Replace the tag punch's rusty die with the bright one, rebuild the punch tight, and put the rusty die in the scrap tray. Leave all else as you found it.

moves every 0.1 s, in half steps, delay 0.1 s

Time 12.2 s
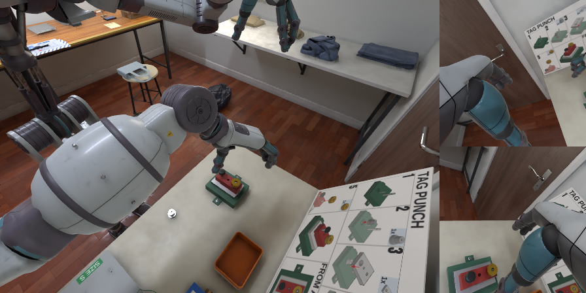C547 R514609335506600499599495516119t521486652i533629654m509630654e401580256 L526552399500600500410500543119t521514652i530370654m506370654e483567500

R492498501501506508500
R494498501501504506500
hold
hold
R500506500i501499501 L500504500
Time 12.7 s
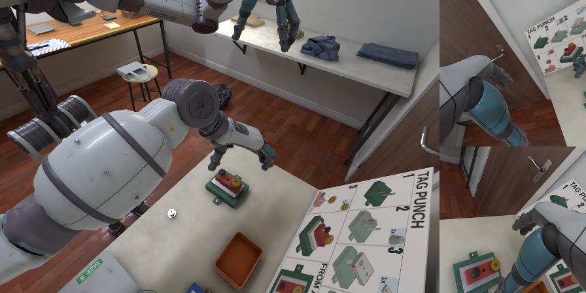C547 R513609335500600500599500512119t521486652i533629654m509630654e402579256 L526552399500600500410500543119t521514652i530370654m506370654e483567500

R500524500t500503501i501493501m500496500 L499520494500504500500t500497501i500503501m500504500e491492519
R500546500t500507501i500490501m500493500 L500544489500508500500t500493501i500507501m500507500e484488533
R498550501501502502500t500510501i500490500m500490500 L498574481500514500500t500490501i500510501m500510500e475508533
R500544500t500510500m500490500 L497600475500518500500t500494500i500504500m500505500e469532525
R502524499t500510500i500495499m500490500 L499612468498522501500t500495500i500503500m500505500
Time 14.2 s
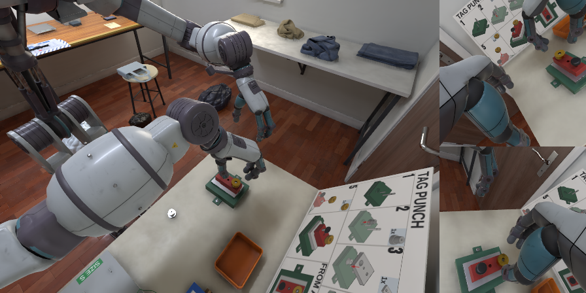C547 R512620335499600500599501511042t522527653i534589655m509589654e400584258 L525619382500600500434500575097t521500653i530383654m506383654e466589505

Rt500503500
Rt500506499i500496499m500497499
Rt499500500i500499500m500499500
Rt500499500
hold
R500502500
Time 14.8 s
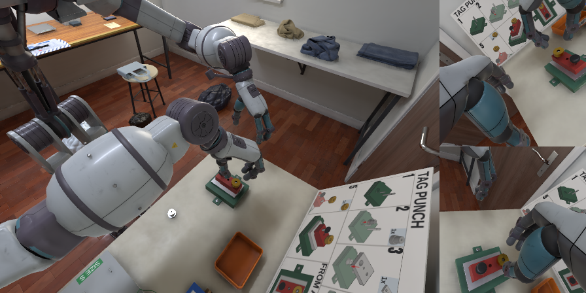C547 R512620335499600500599501511034t521531653i534585655m509585654e400584258 L525620382500600500434500575097t521500653i530383654m506383654e465591505

R502514499
R501530497499498498500
R501542497 L500502500
R499544498e490512502
R500536500
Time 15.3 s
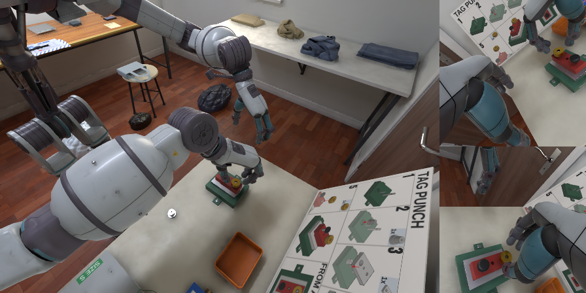C547 R513626335500600500599500512034t521531653i534585655m509585654e399586258 L525621382500600500434500575097t521500653i530383654m506383654e465591505

R502522499
R500512500
hold
hold
Rt500501500i500498500m500498500
Rt500505500i500495500m500495500
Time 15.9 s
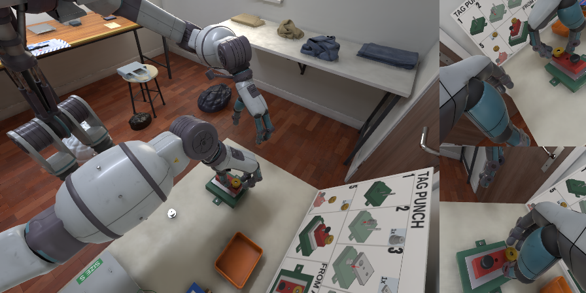C547 R513631335500600500599500512034t521531653i534584655m509585654e397588259 L525620382500600500434500575097t521500653i530383654m506383654e465591505

Ri500495500
Rt500504500i500495500m500495500
Rt500504500i500495500m500495500
Rt500499500i500495500m500495500
Ri500499500m500495500
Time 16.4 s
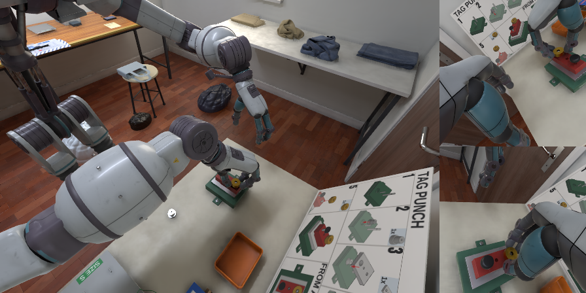C547 R513630335500600500599500512021t522536653i534578655m509577655e397588259 L525621382500600500434500575097t521500653i530383654m506383654e465591505

Rm500498500
Rt501510498i499494498m500497498
Rt501518495i499490497m500493496
R500500500500498500500t501517496
R500498500500482500500
R500498500500460500500i498491497
R500500500500440500500
R500500500501426502500t502517495i498489497m499493497e512450477
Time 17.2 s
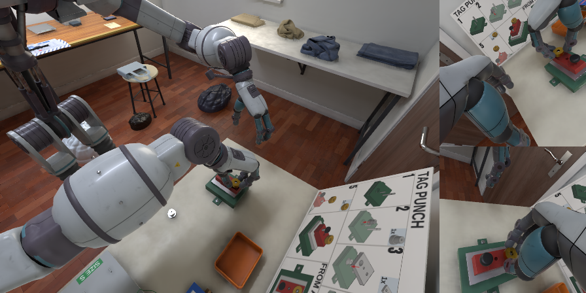C547 R513631335500600499597500525018t521537653i534576655m509574654e397586257 L525621382500600500434500575097t521500653i530383654m506383654e465591505

R500500500501422502500t502519494i498488496m499492496e522444481
R500500500503422501500t503521493i498486495m499490496e528458494
R500500500503424501500m500491496
R500498500503428501500t503519494i498488496m500492497
R498498501501448502500t501508498i499495499m500497499
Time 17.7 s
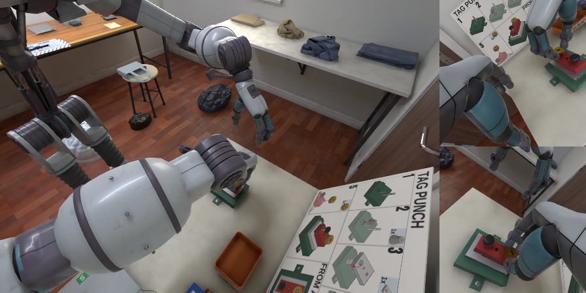C547 R513631335501600500560500580016t521538652i534576655m508574653e403575254 L525621382500600500434500575097t521500653i530383654m506383654e465591505

Rt500499500i499500500m499500500
Ri500501500m500501500
R497500499500500500500
Rt500500499i500501500m500501500
Rt500499500i500502500m500502500
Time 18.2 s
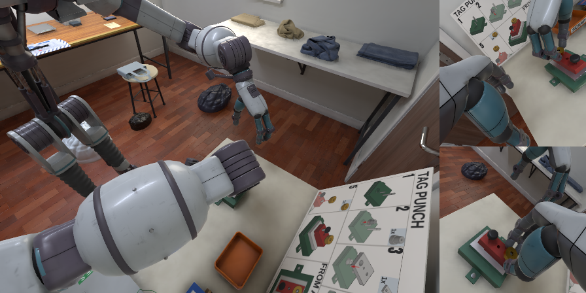C547 R513630335501600500539499592021t521536653i534578655m508576654e407575257 L525620382500600500434500575097t521500653i530383654m506383654e465591505

Rt500495500i500506499m500507499
Rt501494501m500509500
Rt501496500m501506500
Rt501500500i499501500
R486500508498512501500t500501500
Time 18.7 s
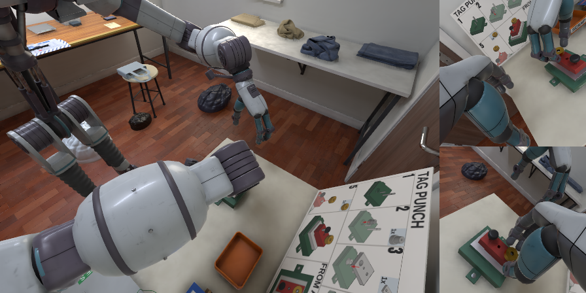C547 R513630335500600500540499592033t521531653i534584654m509585654e407575257 L525620382500600500434500575097t521500653i530383654m506383654e465591505

R468500521498526501500
R475500533500534500500
R505498535502534499500e500502500
R527498521502524499500
R534500498
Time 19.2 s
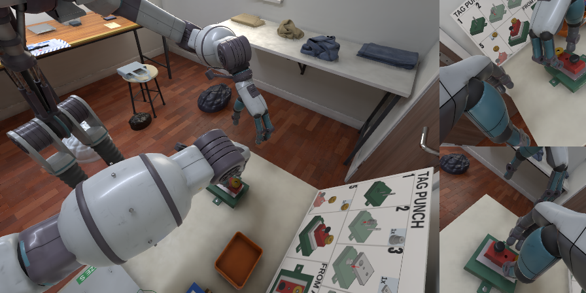C547 R510630340500600500558500581033t522531653i533584654m509585654e404576255 L525620382500600500434500575097t521500653i530383654m506383654e465591505

R532500479
R533500472m500500501
R536502468499500498500t490504500
R538502472t488509499
R513502466t491511498
